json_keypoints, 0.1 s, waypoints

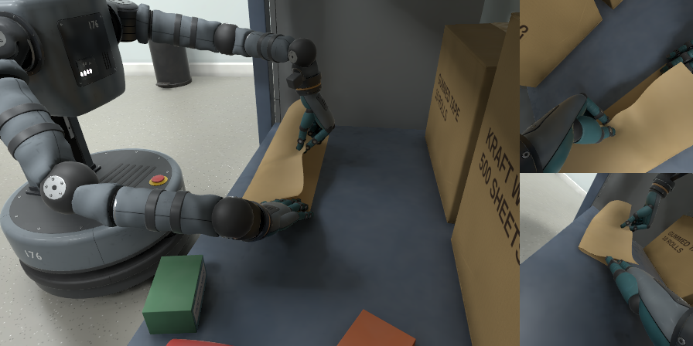R 509 -94 196, 5 19 -98, 20 96 20, 30, tips 57 103 75, 26 142 98, 5 155 101, -17 143 99, -40 121 88. L 524 160 291, -45 1 -89, -89 1 45, 0, tips 17 -39 126, 19 -52 126, 6 -45 63, -10 -43 56, -22 -42 51. Camera 675 -609 681, -29 81 -51, 95 29 -7
{"right": {"points": [503.7, -116.7, 313.3, 504.4, -117.9, 190.7, 514.6, -69.6, 200.6], "thumb": [56.6, 103.3, 75.0], "index": [26.5, 142.5, 98.2], "middle": [4.6, 154.8, 100.6], "ring": [-17.2, 143.1, 98.7], "little": [-39.6, 120.7, 88.1]}, "left": {"points": [578.5, 158.9, 398.5, 515.4, 159.7, 295.9, 533.2, 159.5, 286.9], "thumb": [16.7, -39.1, 126.2], "index": [19.4, -51.6, 125.9], "middle": [6.3, -45.0, 62.8], "ring": [-10.3, -43.1, 56.0], "little": [-22.0, -42.0, 50.8]}}

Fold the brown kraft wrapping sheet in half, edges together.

{"right": {"points": [503.4, -114.4, 303.7, 503.8, -116.0, 181.2, 513.8, -68.2, 190.7], "thumb": [56.3, 103.4, 75.1], "index": [26.5, 139.6, 100.9], "middle": [4.8, 153.2, 101.6], "ring": [-17.2, 142.1, 100.6], "little": [-39.8, 123.1, 84.9]}, "left": {"points": [589.6, 156.9, 393.2, 526.5, 157.7, 290.7, 544.3, 157.7, 281.7], "thumb": [16.1, -57.6, 120.0], "index": [19.5, -36.8, 119.6], "middle": [6.3, -45.1, 62.9], "ring": [-10.8, -43.5, 55.5], "little": [-21.2, -40.9, 51.9]}}
